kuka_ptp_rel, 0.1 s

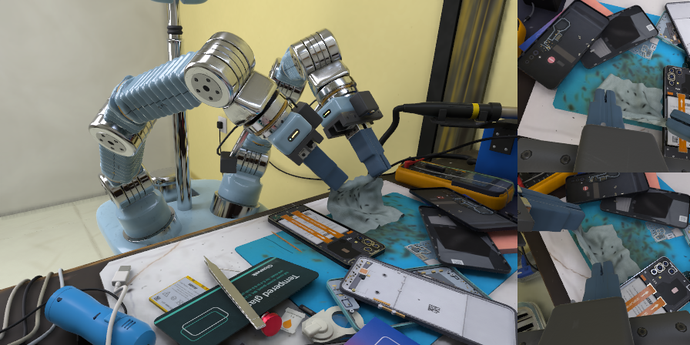R joints -1 43 31 38 -7 75 -54, 688 -68 834, 35 65 -68, 92 -39 9, 1. L joints -30 38 4 54 -46 63 40, 691 27 835, 69 4 -72, 6 -100 0, 1. Torso joints 203. Camera 1040 -453 1031, -76 54 -35, 57 82 2

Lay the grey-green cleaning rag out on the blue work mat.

R: PTP_REL {A1 0.11, A2 0.90, A3 -0.08, A4 -0.56, A5 -0.08, A6 -1.45, A7 -0.49}
R: GRIP(0.0)
L: PTP_REL {A1 0.43, A2 2.27, A3 0.03, A4 -3.34, A5 0.31, A6 0.40, A7 -1.26}
L: GRIP(0.0)
